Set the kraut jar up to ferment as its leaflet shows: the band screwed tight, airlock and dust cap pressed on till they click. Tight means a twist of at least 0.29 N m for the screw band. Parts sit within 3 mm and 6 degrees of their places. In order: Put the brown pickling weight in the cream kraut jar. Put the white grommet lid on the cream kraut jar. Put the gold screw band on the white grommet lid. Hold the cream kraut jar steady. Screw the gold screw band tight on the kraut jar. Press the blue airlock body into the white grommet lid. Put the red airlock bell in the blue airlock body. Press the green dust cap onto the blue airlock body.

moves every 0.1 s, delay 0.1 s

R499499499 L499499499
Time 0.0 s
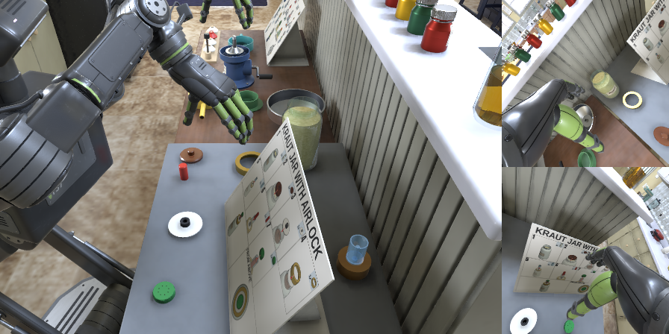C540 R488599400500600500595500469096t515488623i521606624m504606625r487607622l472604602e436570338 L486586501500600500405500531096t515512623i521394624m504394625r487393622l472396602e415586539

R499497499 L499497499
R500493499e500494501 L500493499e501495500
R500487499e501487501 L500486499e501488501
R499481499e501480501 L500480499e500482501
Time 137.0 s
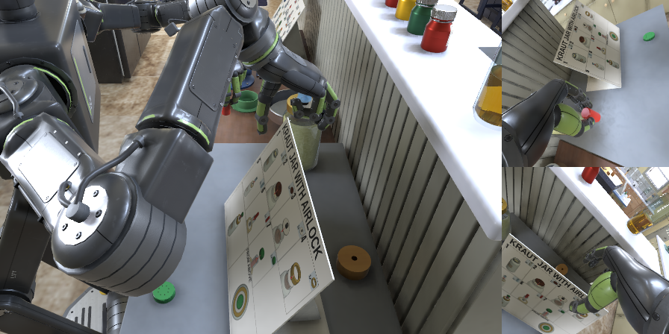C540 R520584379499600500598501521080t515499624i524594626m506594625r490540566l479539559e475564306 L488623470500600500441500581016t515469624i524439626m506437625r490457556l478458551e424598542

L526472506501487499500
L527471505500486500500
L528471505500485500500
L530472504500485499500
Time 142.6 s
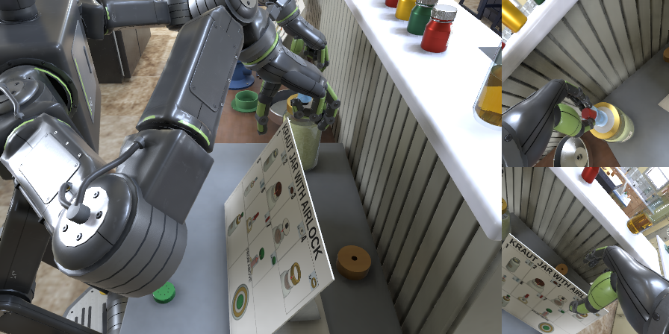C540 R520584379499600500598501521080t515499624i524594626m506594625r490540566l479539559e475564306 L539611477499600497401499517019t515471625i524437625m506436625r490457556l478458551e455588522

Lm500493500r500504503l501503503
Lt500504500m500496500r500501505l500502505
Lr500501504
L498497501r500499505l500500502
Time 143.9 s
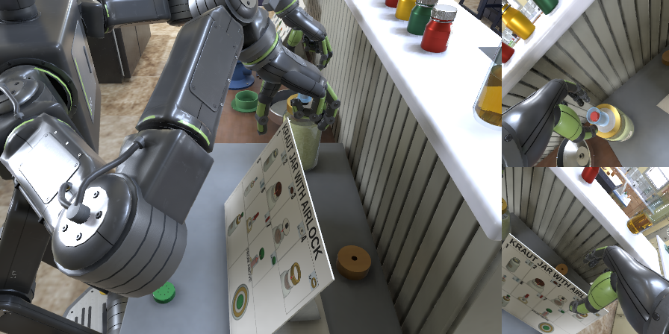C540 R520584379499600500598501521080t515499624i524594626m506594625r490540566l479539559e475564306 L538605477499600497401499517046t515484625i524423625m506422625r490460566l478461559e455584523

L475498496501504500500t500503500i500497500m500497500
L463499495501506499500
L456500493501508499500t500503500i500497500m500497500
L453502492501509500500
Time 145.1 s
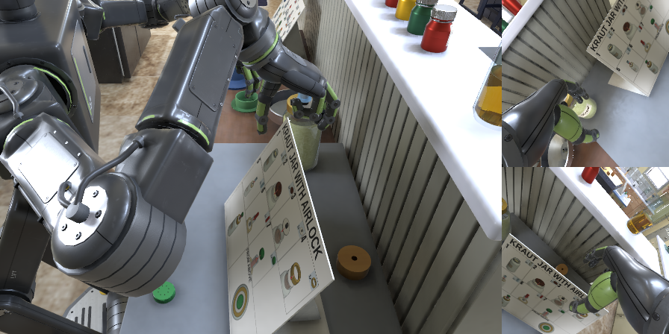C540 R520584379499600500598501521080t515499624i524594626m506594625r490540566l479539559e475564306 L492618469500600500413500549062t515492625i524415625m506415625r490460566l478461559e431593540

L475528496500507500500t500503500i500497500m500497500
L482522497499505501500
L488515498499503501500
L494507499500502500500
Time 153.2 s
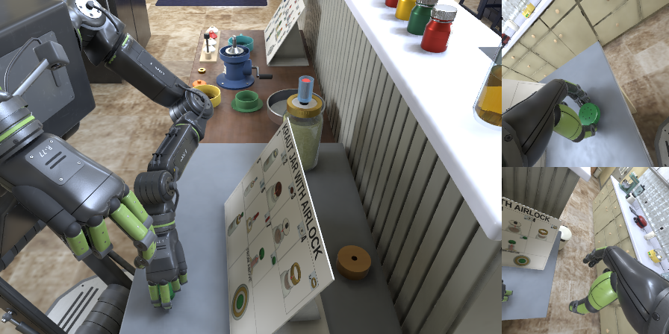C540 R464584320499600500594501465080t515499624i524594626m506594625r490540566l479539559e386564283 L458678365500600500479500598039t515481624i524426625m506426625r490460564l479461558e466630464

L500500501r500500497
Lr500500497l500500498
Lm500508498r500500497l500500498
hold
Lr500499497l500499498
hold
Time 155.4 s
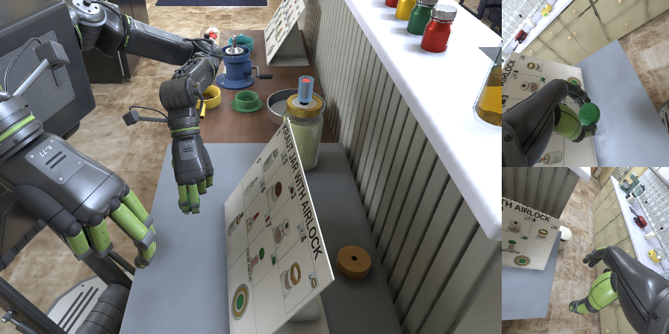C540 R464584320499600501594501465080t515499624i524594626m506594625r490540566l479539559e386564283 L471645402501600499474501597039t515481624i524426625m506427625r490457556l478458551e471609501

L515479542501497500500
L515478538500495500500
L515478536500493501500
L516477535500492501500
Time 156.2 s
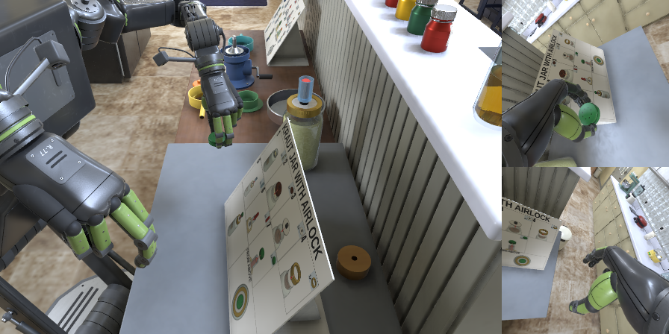C540 R464584321499600500594501465080t515499624i524594626m506594625r490540566l479539559e386564283 L486626435501600499457501590039t515481624i524426625m506427625r490457556l478458551e454586530

L521477533501491500500
L522478531501490500500t503483497
L523480530500490500500
L524482530500490500500
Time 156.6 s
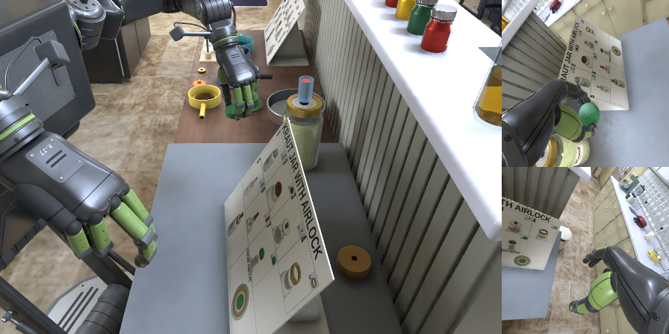C540 R464583321499600500594501465080t515499624i524594626m506594625r490540566l479539559e386564283 L495617449500600500445501583039t515481624i524426625m506427625r490457556l478458551e447579535

L524484528500490500500
L524486526500489500500
L524489524500487500500t500482496
L526490524501485500500
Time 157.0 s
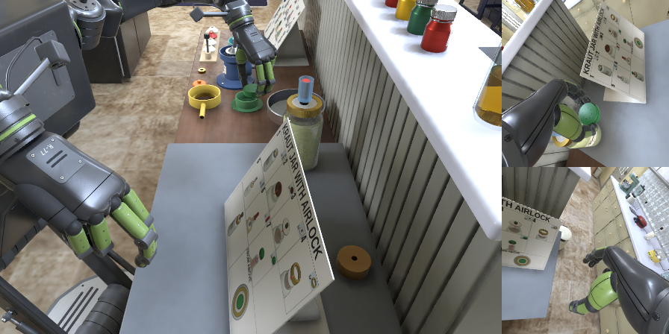C540 R464583321499600500594501465080t515499624i524594626m506594625r490540566l479539559e386564283 L506610461500600499433501574039t516481624i524426625m506427625r490457556l478458551e444576537

L529492522501484500500
L532493520500483500500
L534493519500483499500
L533495516500483499500
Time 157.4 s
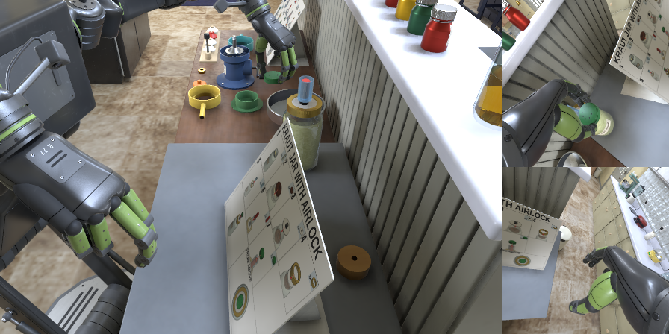C540 R464583321499600500594501465080t515499624i524594626m506594625r490540566l479539559e386564283 L519607470500600499417500556039t515481624i524426625m506427625r490457556l478458551e447578535

L530499513501485500500
L528504511501487500500e515504490
L523507508500491499500
L516507505500494499500
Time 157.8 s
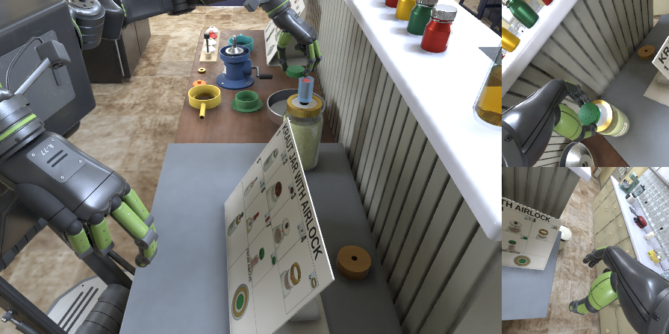C540 R464583321499600500594501465080t515499624i524594626m506594625r490540566l479539559e386564283 L533607476499600499407500536039t515481624i524426625m506427625r490457556l478458551e453580531

L508504503501496499500
L503501501
hold
hold
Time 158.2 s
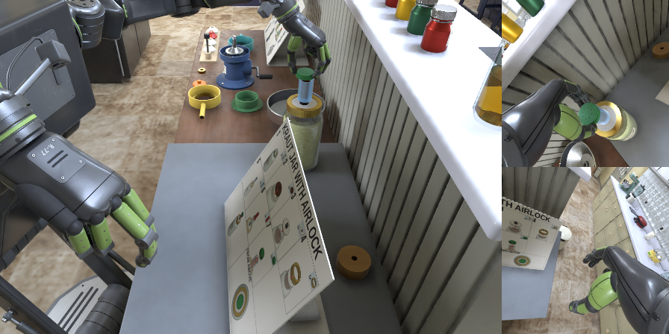C540 R464584321499600500594501465080t515499624i524594626m506594625r490540566l479539559e386564283 L538609478500600500405500530039t515481624i524426625m506427625r490457556l478458551e456581529

hold
hold
hold
L498498499
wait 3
L500499498
L502499497
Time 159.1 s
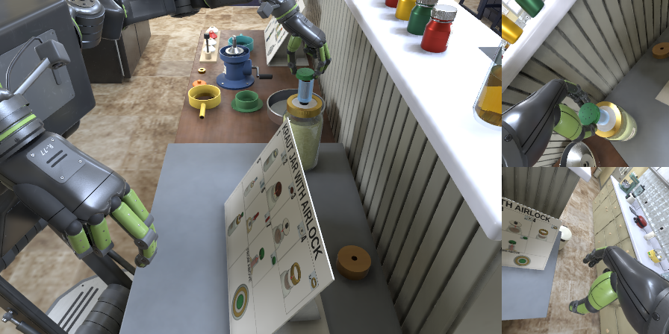C540 R464583321499600500594501465080t515499624i524594626m506594625r490540566l479539559e386564283 L538609478501600500405501530039t515481624i524426625m506427625r490457556l478458551e456581529

L502500497
hold
L499500500
hold
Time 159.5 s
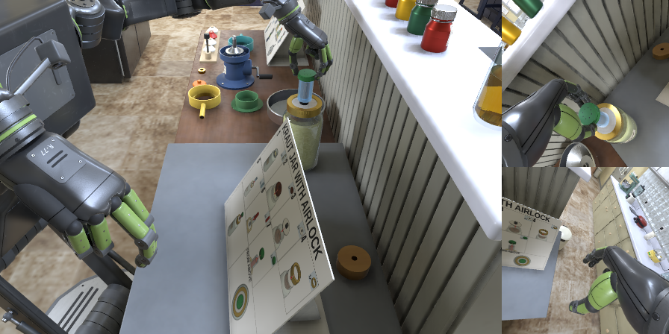C540 R464584321499600500594501465080t515499624i524594626m506594625r490540566l479539559e386564283 L539610477501600500405501530039t515481624i524426625m506427625r490457556l478458551e457582529

hold
hold
L499500499
L499501499
L498502500
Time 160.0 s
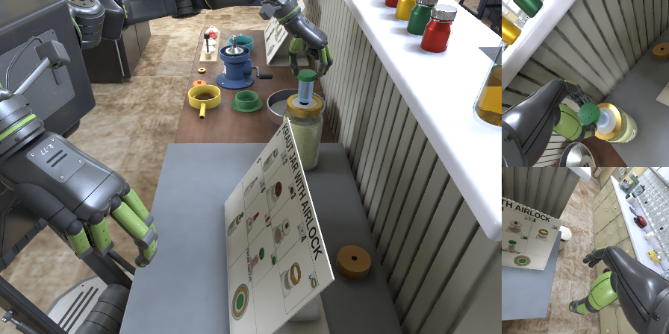C540 R464583321499600500594501465080t515499624i524594626m506594625r490540566l479539559e386564283 L539610477501600500405501530039t515481624i524426625m506427625r490457556l478458551e457582529

L498502500
L498503500
L499502500
L499502500
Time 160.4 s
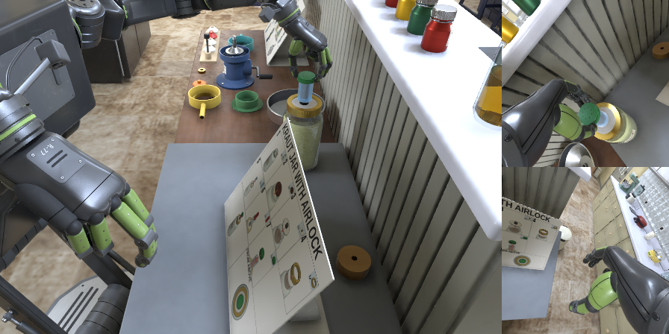C540 R464583321499600500594501465080t515499624i524594626m506594625r490540566l479539559e386564283 L539611477501600500405501530039t515481624i524426625m506427625r490457556l478458551e456582529

L499502500
L499502500
L499501500
L498501500
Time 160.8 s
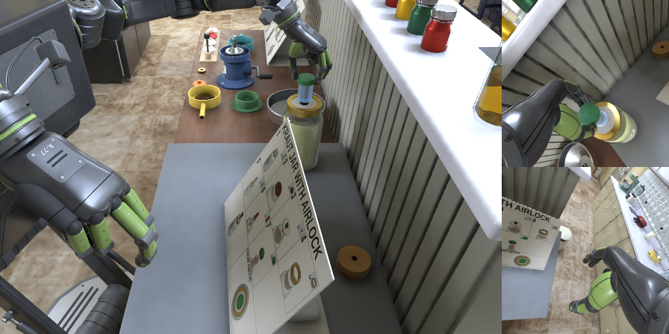C540 R464583321499600500594501465080t515499624i524594626m506594625r490540566l479539559e386564283 L539613477501600500405501530039t515481624i524426625m506427625r490457556l478458551e456582529

L498503499
L499504499
L499499500
hold
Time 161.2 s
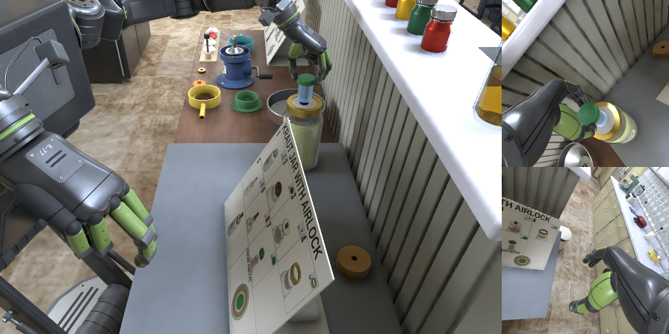C540 R464583321499600500594501465080t515499624i524594626m506594625r490540566l479539559e386564283 L539613477501600500405501530039t514481624i524427625m506427625r490457556l478458551e456582529

hold
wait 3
Lt503477495i499513498m500510497
L498502499t504466489i498519495m500516494r500500501l501500501
L498504499t504463488i498520495m500517494
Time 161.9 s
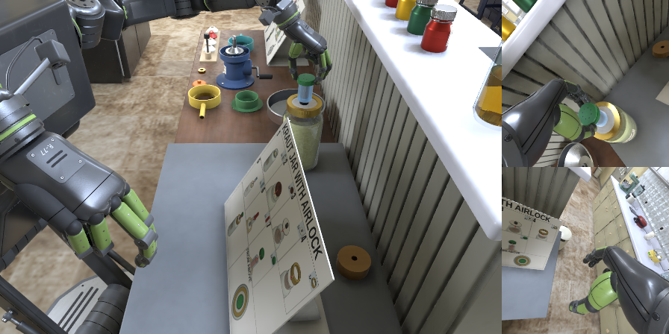C540 R464583321499600500594501465080t515499624i524594626m506594625r490540566l479539559e386564283 L539613477501600500405501530039t515481624i524427625m506427625r490457556l478458551e456582529

L498505500t505462487i497520494m500518494
L499506500r500500499l500500499
hold
L499507499
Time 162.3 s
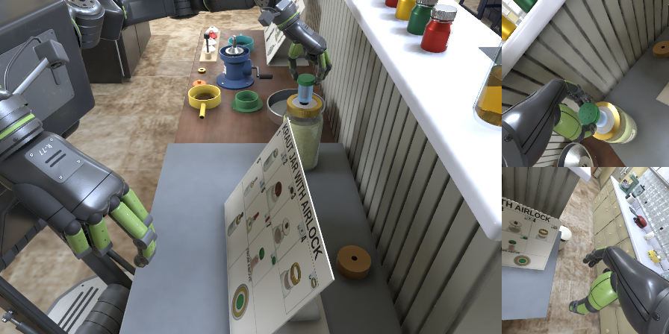C540 R464583321499600500594501465080t515499624i524594626m506594625r490540566l479539559e386564283 L539613477501600500405501530038t514480624i524427625m506427625r490457557l478458551e456582529

hold
L498507499
hold
hold
L498508499
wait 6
L499503499
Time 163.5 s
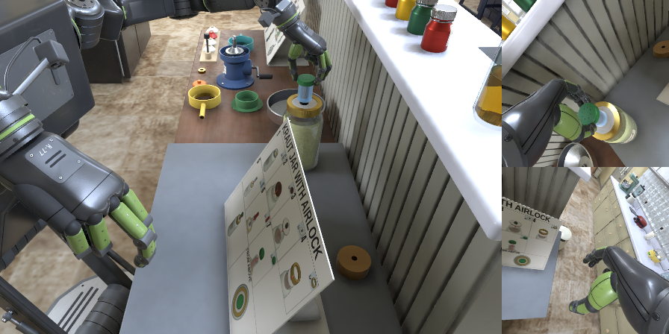C540 R464583321499600500594501465080t515499624i524594626m506594625r490540566l479539559e386564283 L539614477502600500405502530038t514480624i524428625m506428625r490457556l478458551e456583529

L499505499t507462487i498520495
hold
L498504499
L498504498
L498503498
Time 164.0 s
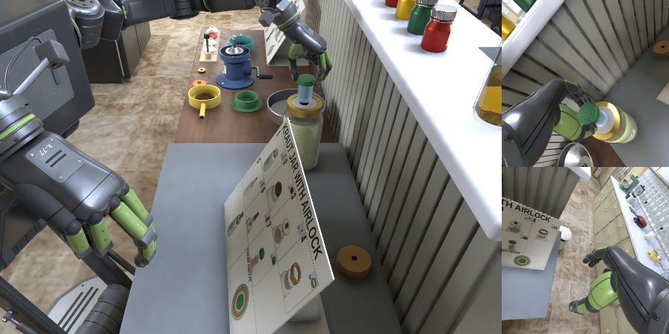C540 R464583321499600500594501465080t515499624i524594626m506594625r490540566l479539559e386564283 L539613477501600500405501530037t515480624i525428625m506428625r490457556l478458551e456583529

L498501498
hold
L498501498
hold
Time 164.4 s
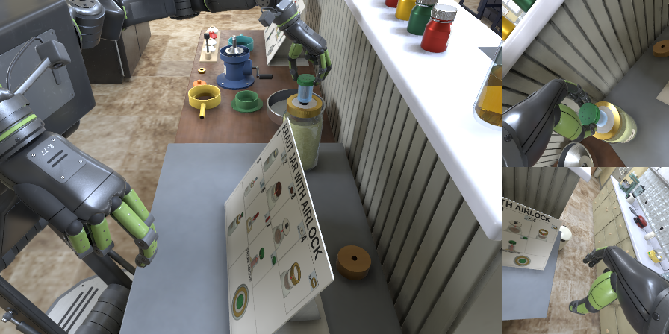C540 R464583321499600500594501465080t515499624i524594626m506594625r490540566l479539559e386564283 L539613477501600500405501530037t515480624i525428625m506428625r490457556l478458551e456583529

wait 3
L498500498
L498499499
L498498499
L498497499
L498497499
L498496500t507462486i496521494
hold
hold
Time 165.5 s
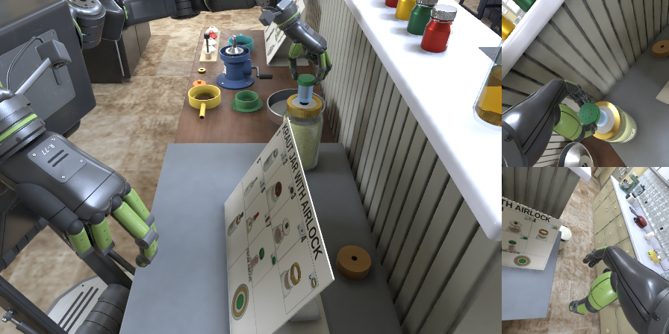C540 R464583321499600500594501465080t515499624i524594626m506594625r490540566l479539559e386564283 L539613477500600500405500530038t516480624i525427625m506427625r490457556l478458551e456582529

L498496499
hold
hold
L498497499
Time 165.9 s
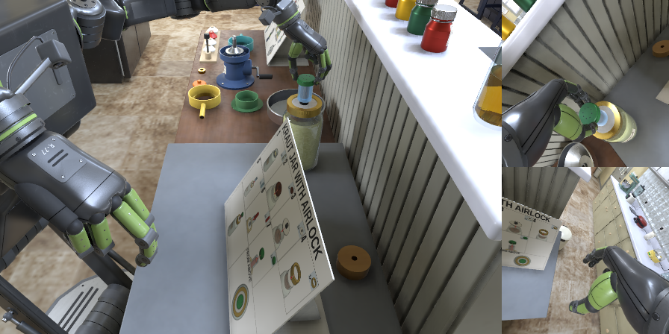C540 R464583321499600500594501465080t515499624i524594626m506594625r490540566l479539559e386564283 L539613477500600500405500530038t517480624i525427625m506427625r490457556l478458551e456582529

L499498499t503471492i497517496m499513496
Lt501490498i499506499m500505499
L498498499t500501500i500499500m500499500
Lt500503500i500497500m501497500
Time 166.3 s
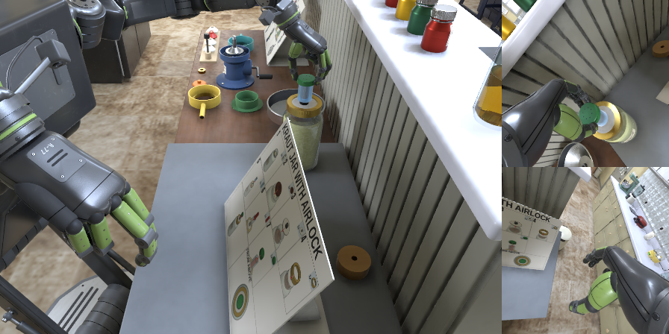C540 R464583321499600500594501465080t515499624i524594626m506594625r490540566l479539559e386563283 L539613477501600500405501530039t517481624i524426626m505427625r490457556l478458551e456582529

Lt500504500i500495500m501495500
Lt499516499i500484499m501483499r500502504l500501503
Lt499513500i500488500r500501504
Lt499508500i499493500m500492500r500502507l501502506
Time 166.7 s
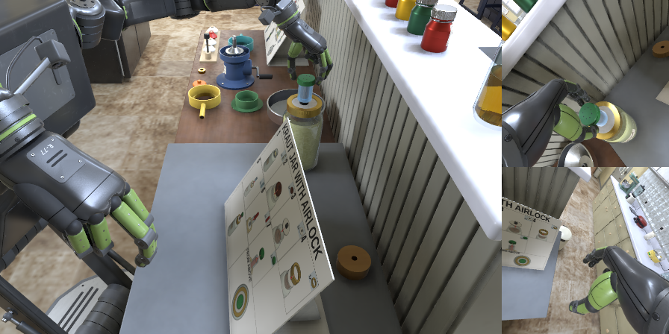C540 R464583321499600500594501465080t515499624i524594626m506594625r490540566l479539559e386564283 L539613477501600500405501530054t517488624i525418626m507419625r490458557l478459551e456582529

Lt499501500l501501503
Lt499499500m499502500r500500503
Lr500500502l500500502
Lm500501500r500500502
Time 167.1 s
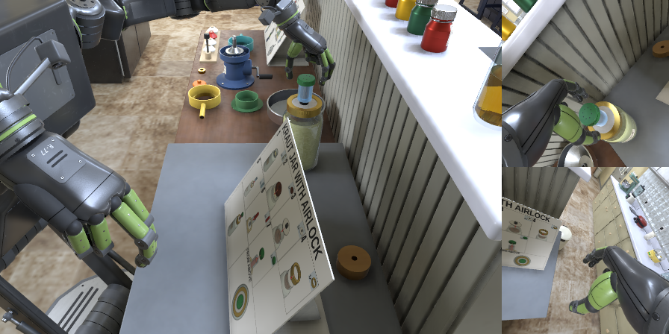C540 R464583321499600500594501465080t515499624i524594626m506594625r490540566l479539559e386564283 L539613477501600500405501530069t515495624i524411626m506411625r490459564l479461557e456582529

Lr500500502
Ll500500502
Lr500500501
Re502504501 L499497500t500501500m500499500e503505498
L499487500
L498475501t500502500i500498500m500498500
